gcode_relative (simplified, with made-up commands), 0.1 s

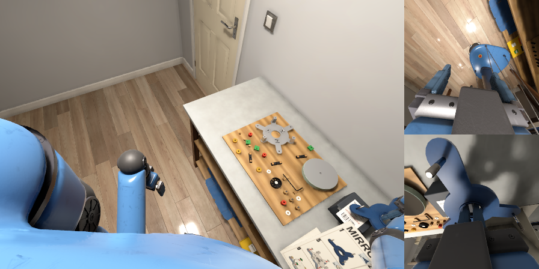R 431 -581 129, -21 20 -96, -69 -73 0, 11. L 265 287 155, 0 0 -100, 0 -100 0, 94. Base. Camera 100 21 881, 53 17 -83, 31 -95 0

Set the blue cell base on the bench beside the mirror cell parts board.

T1 G91 G1 X0.0 Y0.0 Z0.0 A0.0 B0.0 C0.0 S26.0
M100 (base) 1.7 2.6 -0.1
